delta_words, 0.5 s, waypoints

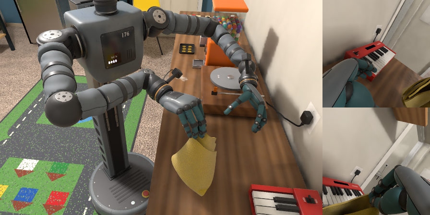R 111 449 434, 47 73 -50, 50 -69 -53, 0, tips 14 41 124, 21 48 125, 3 54 128, -13 47 121, -27 49 110. L 268 522 560, -64 47 -61, -69 0 73, 90, tips 15 6 125, 21 -99 125, 4 -99 126, -12 -100 121, -28 -99 105. Camera 697, 0 65 76, 100 -1 0

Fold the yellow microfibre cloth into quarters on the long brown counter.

R left 4 down 3 away 5 tipnear 12 tipright 11 open 1t503518493i499493497m501490495r500501501l500500500 L right 0 close 1t500500500i500500500m500500500r500500500l500501500
